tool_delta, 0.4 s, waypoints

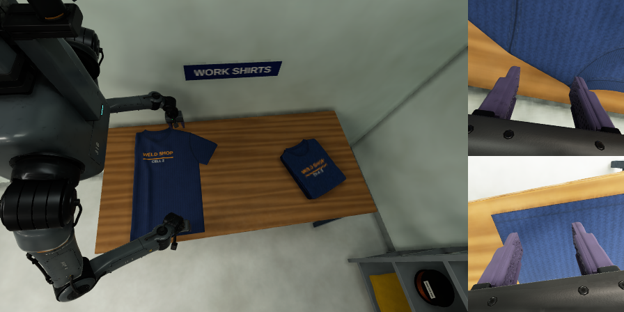R -166 1176 158, 6 100 1, -99 6 -14, 62. L -261 1176 775, 6 100 1, -99 6 -15, 62. Base. Camera 1271, 7 89 44, 100 -8 0

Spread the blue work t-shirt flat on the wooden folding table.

R499503580493500500500 L505503580493499500500 B500500500
